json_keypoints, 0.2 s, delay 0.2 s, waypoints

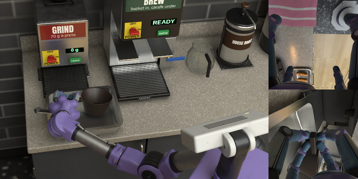R 833 -343 94, 50 -77 -40, -50 -63 59, 24, tips 0 -23 176, 21 3 175, 3 21 175, -21 -2 175. L 444 406 253, 0 0 -100, 0 -100 0, 195, tips 0 110 179, 110 0 179, 0 -110 179, -110 0 179. Camera -92 760 1498, 35 -65 -68, -85 -52 6
{"right": {"points": [773.9, -250.4, 142.2, 844.5, -328.7, 80.7, 822.2, -356.8, 106.9], "thumb": [0.0, -23.0, 175.8], "index": [20.7, 3.4, 174.9], "middle": [3.1, 21.0, 175.2], "ring": [-21.3, -2.3, 175.0]}, "left": {"points": [443.9, 405.6, 372.8, 444.0, 297.8, 252.9, 444.0, 513.2, 252.7], "thumb": [0.0, 109.8, 178.8], "index": [109.9, 0.0, 178.8], "middle": [0.0, -109.9, 178.8], "ring": [-109.9, 0.0, 178.8]}}

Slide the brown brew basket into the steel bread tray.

{"right": {"points": [775.0, -255.1, 144.1, 843.9, -325.6, 72.3, 825.4, -355.8, 97.2], "thumb": [0.0, -22.0, 175.2], "index": [20.5, 1.5, 174.8], "middle": [2.0, 21.0, 175.2], "ring": [-20.0, -0.3, 174.5]}, "left": {"points": [444.0, 405.5, 372.8, 444.0, 297.8, 252.8, 444.1, 513.2, 252.8]}}
